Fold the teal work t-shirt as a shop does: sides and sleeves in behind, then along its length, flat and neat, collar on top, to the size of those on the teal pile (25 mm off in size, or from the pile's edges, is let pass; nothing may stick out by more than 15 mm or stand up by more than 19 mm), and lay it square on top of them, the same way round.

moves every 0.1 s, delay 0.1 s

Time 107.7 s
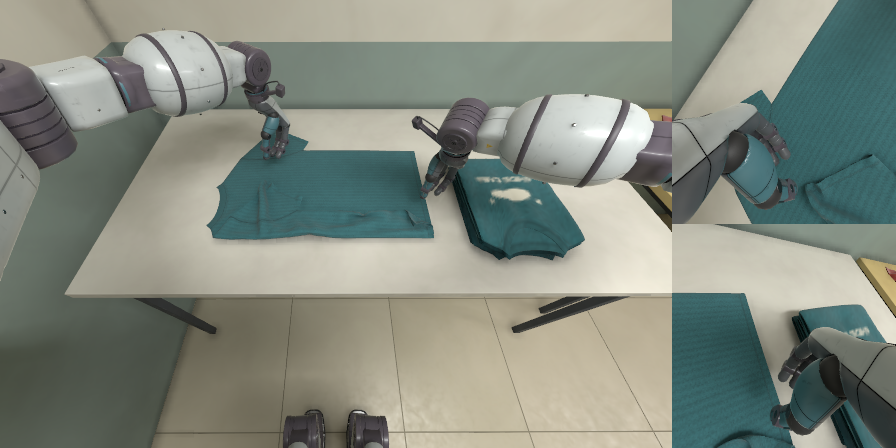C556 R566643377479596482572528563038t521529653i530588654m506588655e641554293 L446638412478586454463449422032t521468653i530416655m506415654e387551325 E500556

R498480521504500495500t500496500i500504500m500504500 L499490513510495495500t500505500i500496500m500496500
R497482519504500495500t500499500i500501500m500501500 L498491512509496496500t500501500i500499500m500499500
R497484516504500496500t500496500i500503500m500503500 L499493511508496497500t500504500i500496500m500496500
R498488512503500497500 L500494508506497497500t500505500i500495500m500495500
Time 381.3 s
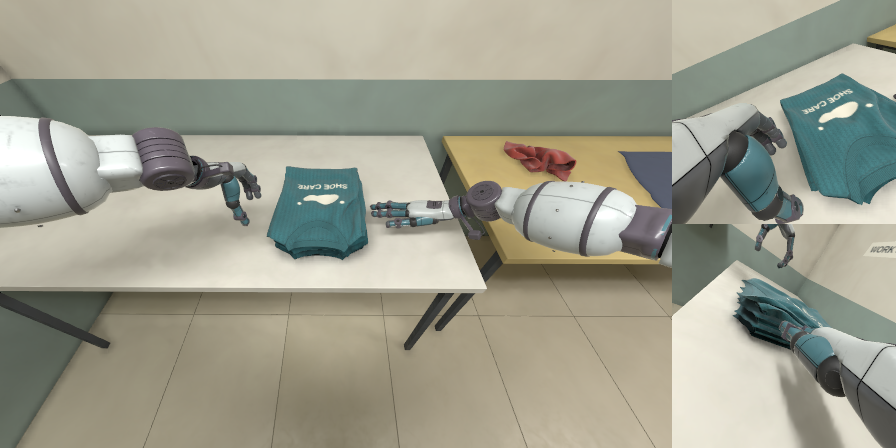C549 R552663381474596508412473540035t573628592i538678620m506689626e644569284 L439622371520598496497496400079t521492653i530392654m505392654e338538278 E500549

R492501503
R491500502
R492499501
R492498500
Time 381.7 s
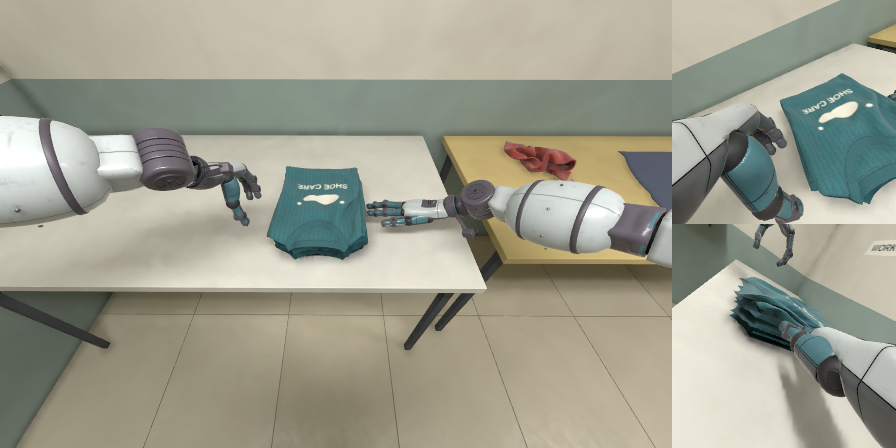C549 R549663382474596508412473540035t573628592i538678620m506689626e642569286 L439622371520598496497496400079t521492653i530392654m505392654e338538278 E500549

R493497500
R493497500
R493498500
R493499500
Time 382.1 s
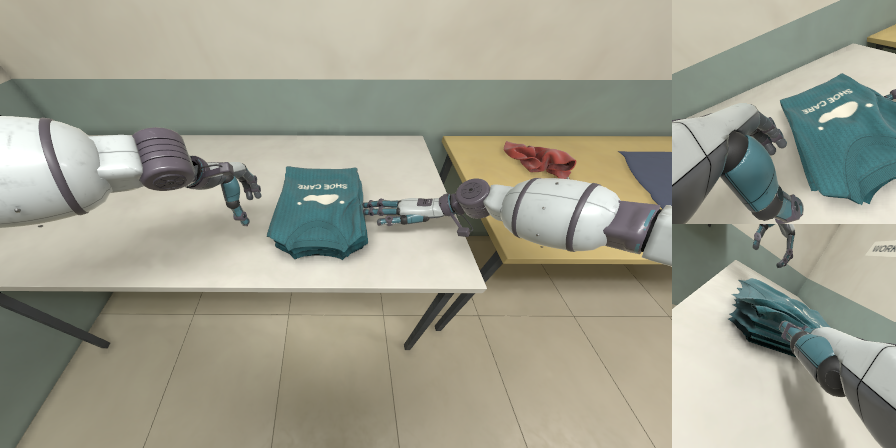C549 R545662382474596508412473540035t573628592i538678620m506689626e642569287 L439622371520598496497496400079t521492653i530392654m505392654e338538278 E500549

R494499501
R493499500e498496504
R493499500e497496505
R493499500e497498504
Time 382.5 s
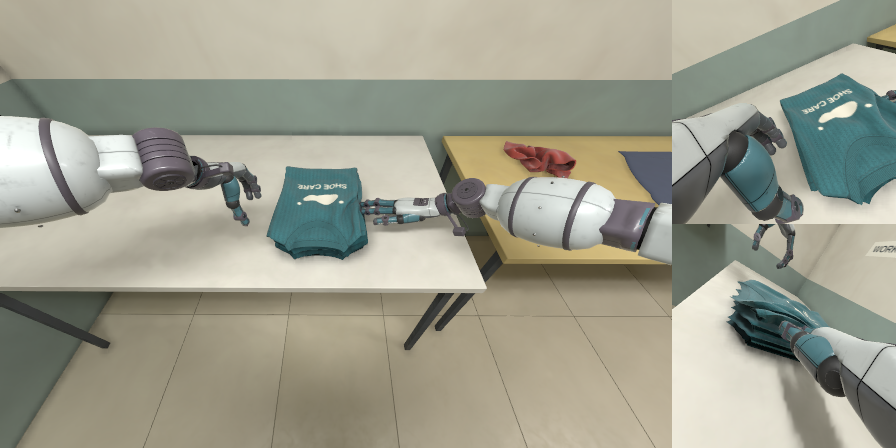C549 R542661382473596508413472540035t573628592i538678620m506689626e641568288 L439622371520598496497496400079t521492653i530392654m505392654e338538278 E500549

R494500500e498499503
Ri500500499e499500502
hold
Rm500500501
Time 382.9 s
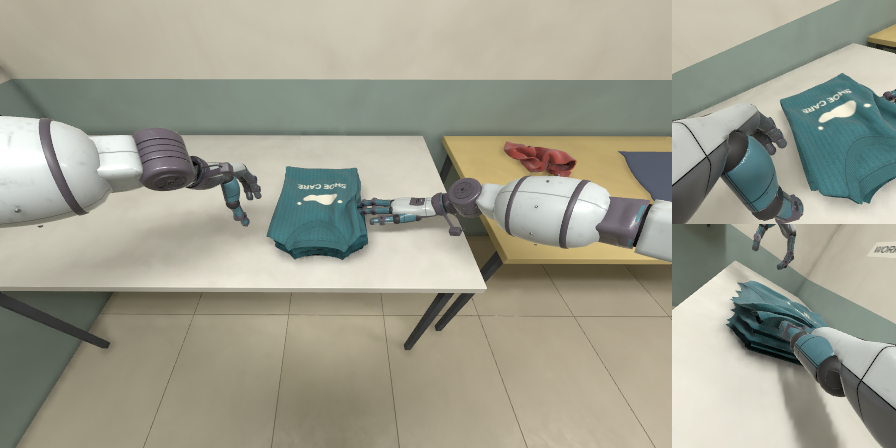C549 R541661382473596508413472540035t573628592i537677620m506689625e640568289 L439622371520598496497496400079t521492653i530392654m505392654e338538278 E500549

hold
hold
Ri500500501
hold
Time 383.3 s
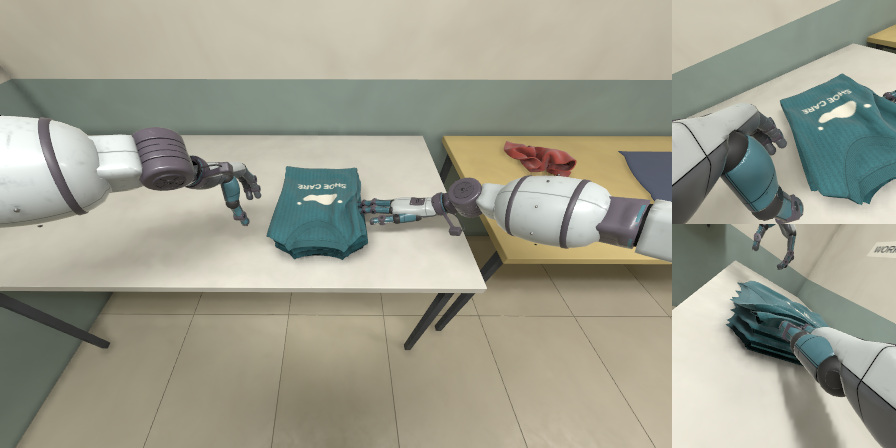C549 R541661382473596508412472540035t573628592i538678619m506690626e640568289 L439622371520598496497496400079t521492653i530392654m505392654e338538278 E500549

R505500500
R510500500
R513501500
R515501500i500500499m500500499
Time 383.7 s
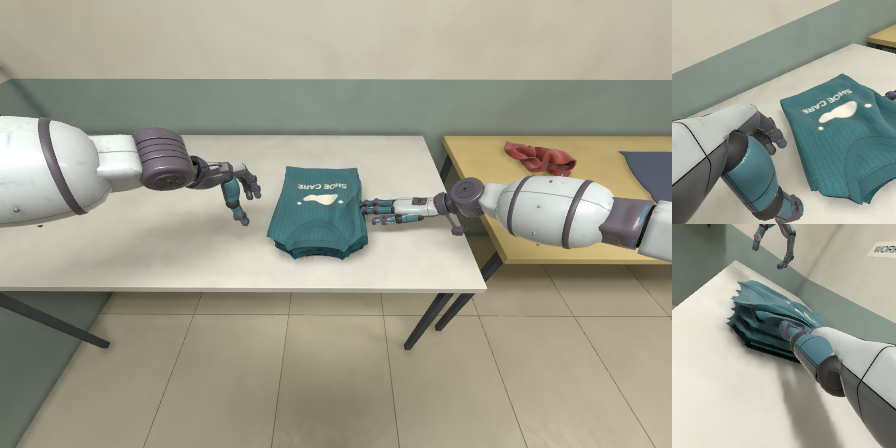C549 R544661382474596508412473540035t573628592i538678620m506689626e641568287 L439622371520598496497496400079t521492653i530392654m505392654e338538278 E500549

R516500501
R516499503e503498496
R514499507e501498499
R512498510e499501501
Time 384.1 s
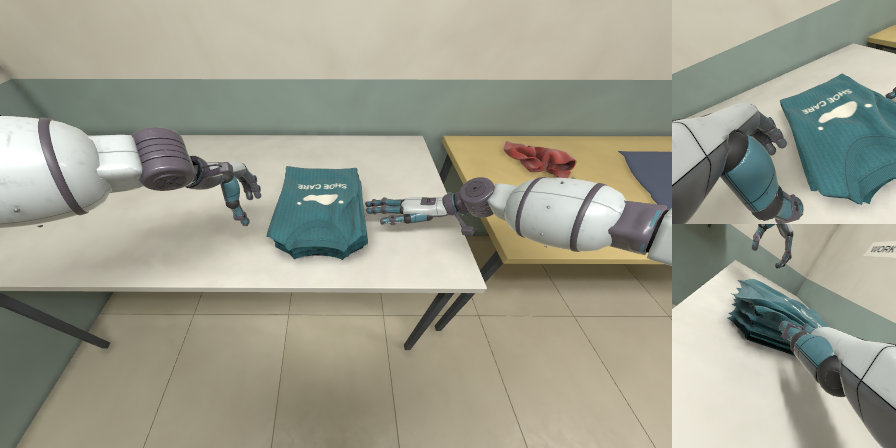C549 R550661383473596508412472540035t573628592i538677619m506689625e643568285 L439622371520598496497496400079t521492653i530392654m505392654e338538278 E500549

R510500511i500500501e498502503
R508497511e497501504
R505499506e498500502
hold
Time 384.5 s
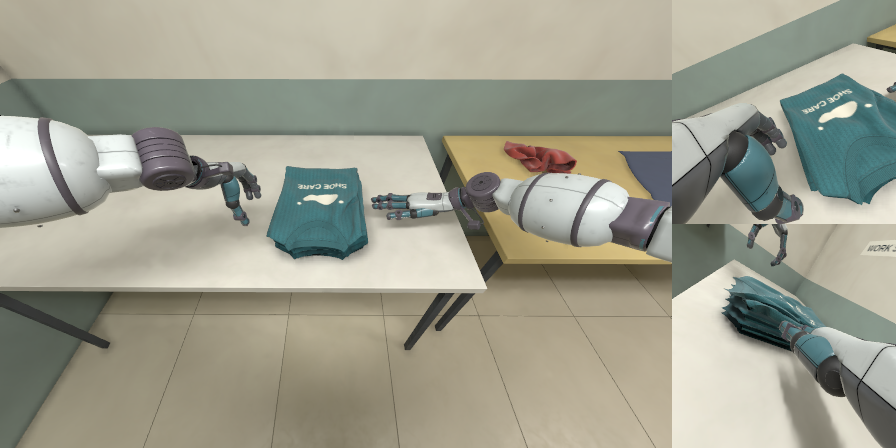C549 R554660388473596508412472540035t573628592i538678619m506689625e642569286 L439622371520598496497496400079t521492653i530392654m505392654e338538278 E500549

Ri500500499
hold
R500500502i500500499
R500501507
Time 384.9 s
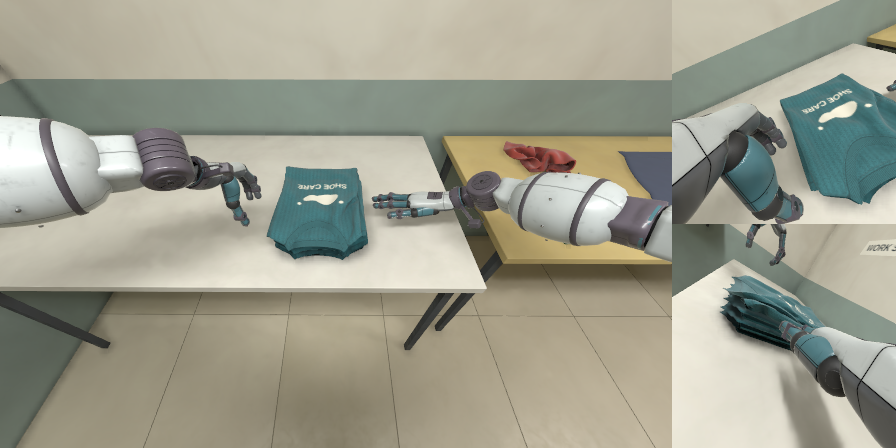C549 R555660388474596508412473540035t573628592i538677619m506689625e642569286 L439622371520598496497496400079t521492653i530392654m505392654e338538278 E500549

R500502512
R499503514
R498503514
R498503513
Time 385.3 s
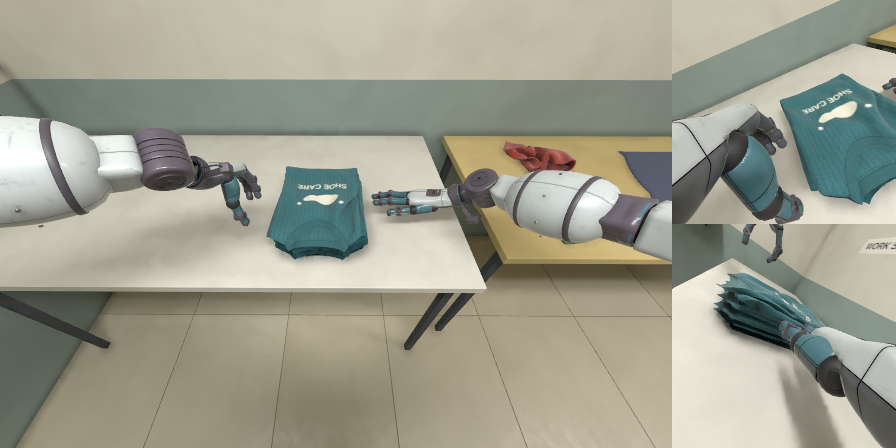C549 R554661393473596508412472540035t573628592i538677619m506689625e638571290 L439622371520598496497496400079t521492653i530392654m505392654e338538278 E500549

R497502513
R496502511e492501509
R496501509e493500508
R495501508e494501507
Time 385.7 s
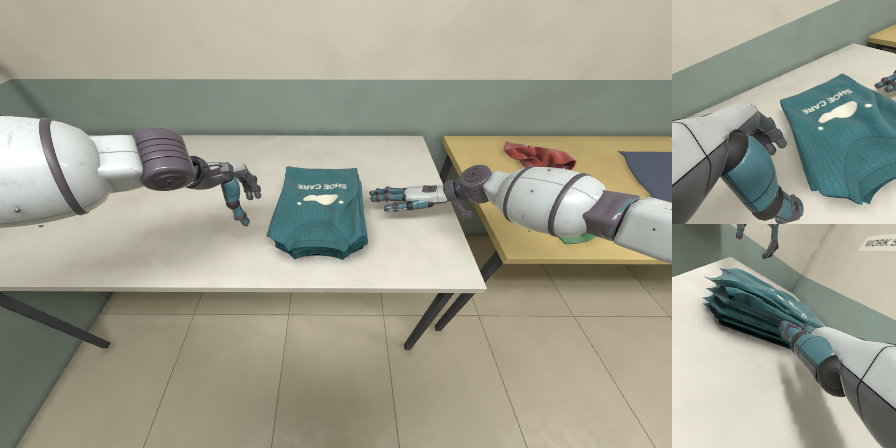C549 R553662398473596508412473540035t573628592i538677619m506689625e635572294 L439622371520598496497496400079t521492653i530392654m505392654e338538278 E500549

R493502506e494501506
R492502503
R491500502
R491500501
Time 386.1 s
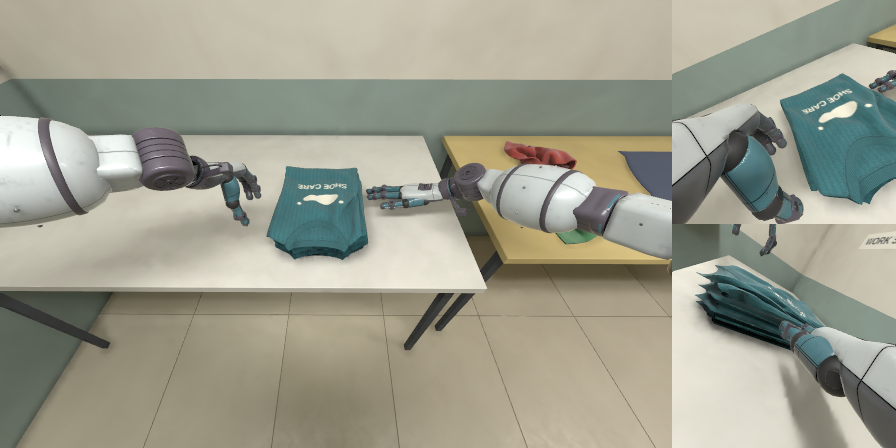C549 R550663400473596508412473540035t573628592i538677619m506689625e632573296 L439622371520598496497496400079t521492653i530392654m505392654e338538278 E500549

R492498501
R493497501
R492498500
R491498499
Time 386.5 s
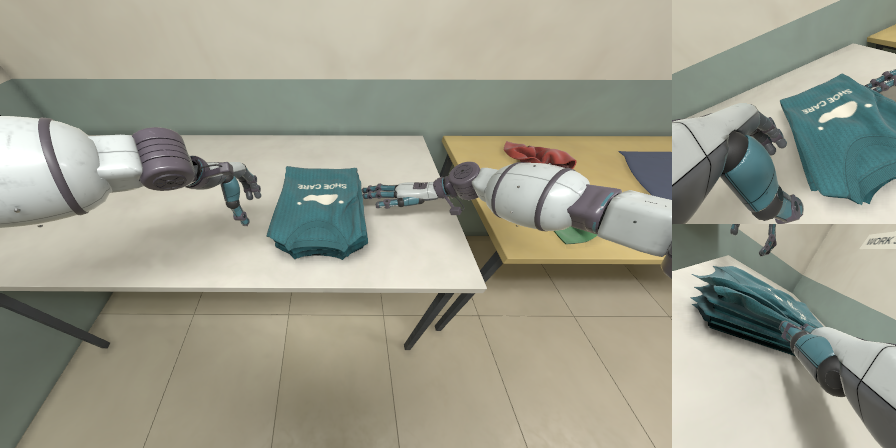C549 R546662401474596508412473540035t573628592i538677619m506689625e631572297 L439622371520598496497496400079t521492653i530392654m505392654e338538278 E500549

R491498500
R491498500
R490499500m500499502
R490499501m500500501e496497505
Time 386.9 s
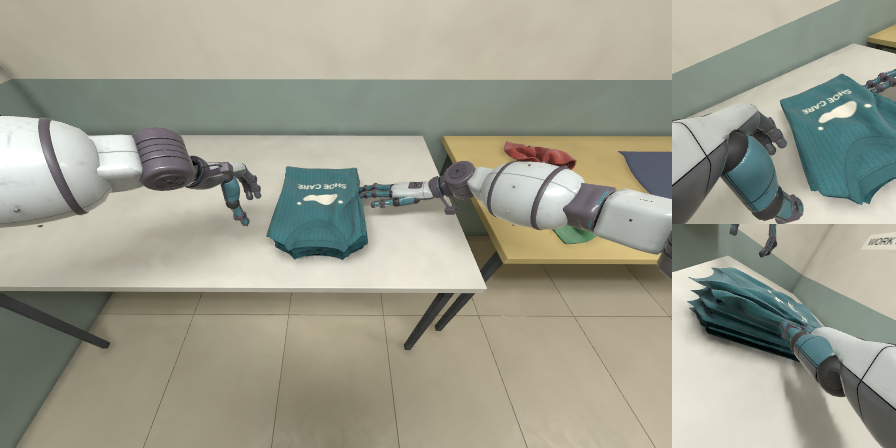C549 R542661401473596508412473540035t573628592i538677619m506689625e630572298 L439622371520598496497496400079t521492653i530392654m505392654e338538278 E500549

R491499501e496496505
R494500500
hold
hold
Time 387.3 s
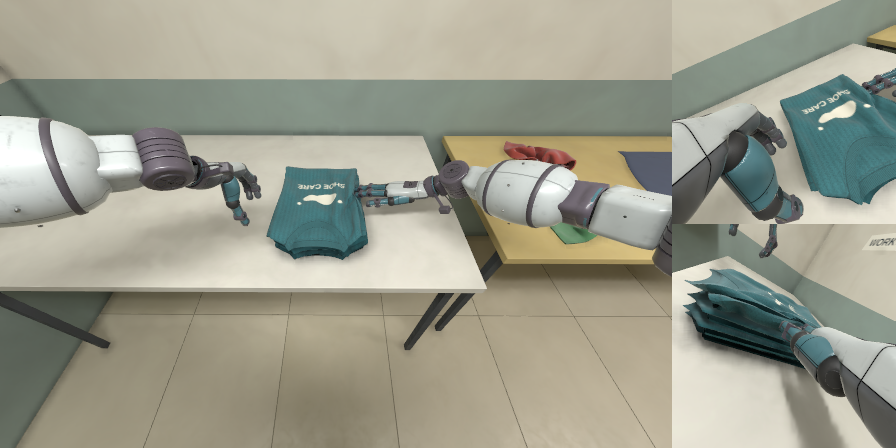C549 R539661401473596508412473540035t573628592i537677619m506690626e629572300 L439622371520598496497496400079t521492653i530392654m505392654e338538278 E500549

Ri500500501
Rm500500499
R501500500
R505500500
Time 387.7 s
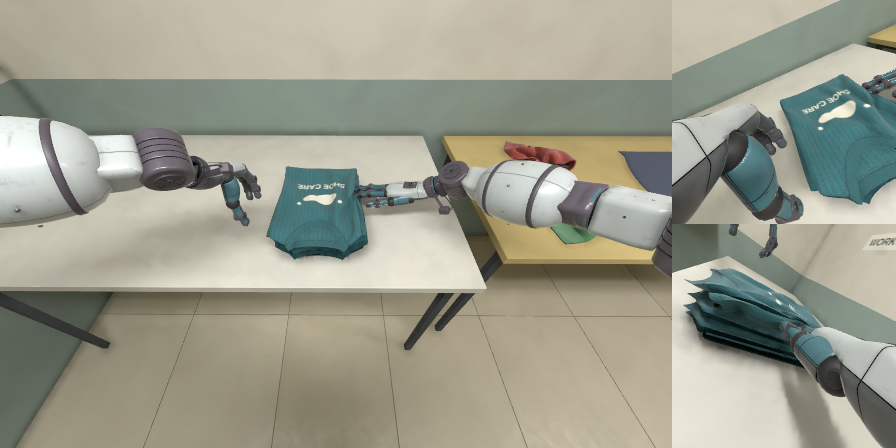C549 R539661401473596508412472540035t573628592i537678619m506689626e629572300 L439622371520598496497496400079t521492653i530392654m505392654e338538278 E500549

R511500500
R515500500m500500501
R517500499
R517500499
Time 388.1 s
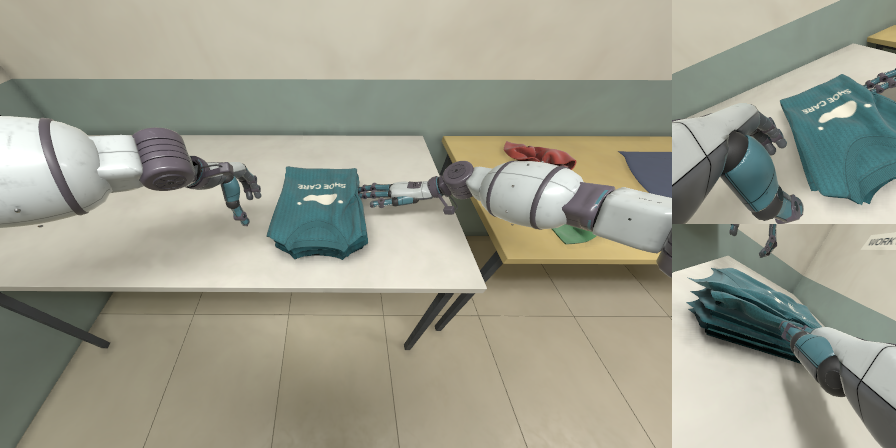C549 R544661401474596508412473540036t573628592i537677620m506690625e632572297 L439622371520598496497496400079t521492653i530392654m505392654e338538278 E500549

R517499497e507498494
R516498494e509495492
R514497491e511495490
R512496490
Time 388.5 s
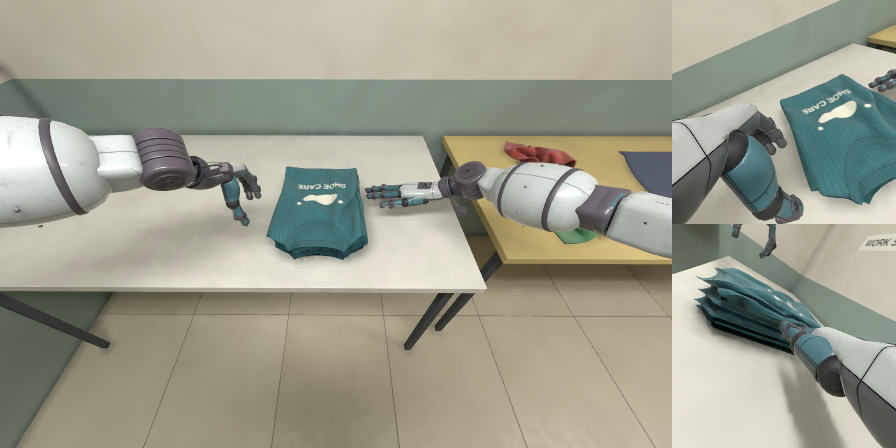C549 R552661399474596508412472540035t573628592i537677620m506690626e636571293 L439622371520598496497496400079t521492653i530392654m505392654e338538278 E500549

R509496491
R504496495
hold
hold
